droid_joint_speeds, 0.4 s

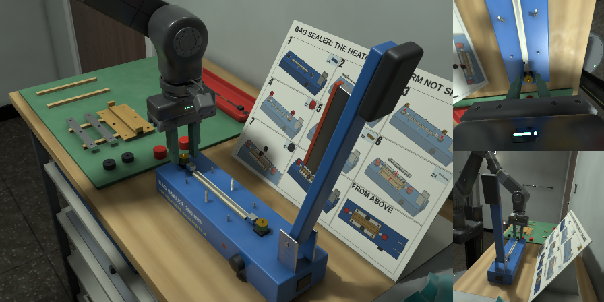R joints -86 44 81 0 55 -96, 161 524 82, -1 0 -100, 3 -100 0, 29. Torso joints 472. Base. Camera 816 198 571, -70 45 -55, 53 85 1

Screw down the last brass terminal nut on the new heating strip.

[0.00, 0.00, 0.00, 0.02, -0.01, -1.96, 0.73, 0.000, 0.000, 0.000, 0.000]
